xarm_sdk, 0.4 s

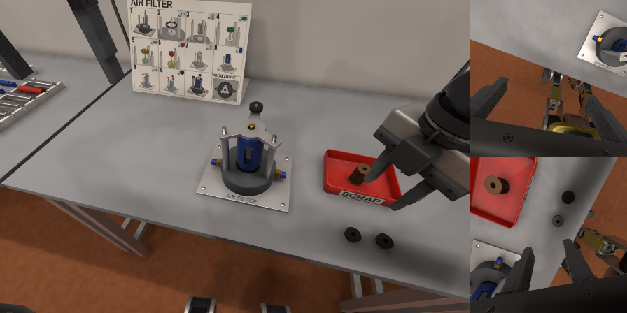R 297 -214 158, 0 0 -100, -89 -45 -1, 42. L 331 229 314, 0 0 -100, 0 -100 0, 110. Base. Head 5 50. Camera 117 7 428, 64 6 -77, 9 -100 0
right.set_servo_cartesian([297.3, -214.4, 157.7, -179.7, 0.1, -63.5])
right.set_gripper_position(322)
left.set_servo_cartesian([331.4, 229.5, 313.6, 179.9, 0.0, 0.0])
left.set_gripper_position(850)
base.move(0.0, 0.0, 0.0)
head.move(4.9, 50.0)

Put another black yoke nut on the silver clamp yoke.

right.set_servo_cartesian([287.4, -241.8, 140.8, -179.9, 0.3, -47.1])
left.set_servo_cartesian([331.4, 229.5, 313.9, 179.9, 0.0, 0.0])
head.move(4.9, 49.9)
